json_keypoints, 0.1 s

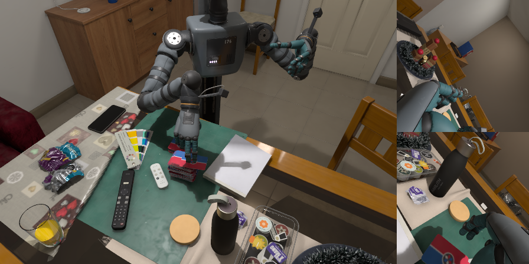R 508 -207 137, 4 0 -100, 94 -35 4, 71, tips 15 4 124, 24 90 125, 6 90 125, -9 40 66, -21 39 60. L 365 130 356, 15 -99 6, -98 -14 10, 96, tips 15 12 123, 21 -106 124, 4 -106 125, -13 -107 122, -28 -104 102. Camera 1088 -322 789, -70 16 -70, 23 97 -1
{"right": {"points": [502.2, -206.5, 256.9, 465.1, -190.8, 135.1, 550.1, -222.4, 138.9], "thumb": [15.4, 4.3, 124.3], "index": [23.7, 89.6, 125.4], "middle": [6.2, 90.5, 125.2], "ring": [-9.5, 39.8, 65.7], "little": [-21.2, 39.0, 59.9]}, "left": {"points": [347.6, 247.9, 348.6, 308.3, 121.3, 361.9, 422.6, 137.8, 350.6], "thumb": [15.0, 12.0, 123.1], "index": [21.1, -105.6, 124.2], "middle": [4.0, -106.2, 125.3], "ring": [-12.6, -106.9, 121.5], "little": [-28.2, -104.4, 102.2]}}

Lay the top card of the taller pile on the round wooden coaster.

{"right": {"points": [516.1, -200.4, 252.5, 476.8, -181.6, 131.7, 559.1, -220.7, 133.2], "thumb": [15.4, 3.8, 124.3], "index": [23.7, 89.9, 125.4], "middle": [6.3, 90.2, 125.2], "ring": [-9.5, 39.8, 65.5], "little": [-21.3, 39.0, 60.3]}, "left": {"points": [348.0, 248.3, 348.4, 308.6, 121.7, 361.7, 422.9, 138.1, 350.5]}}
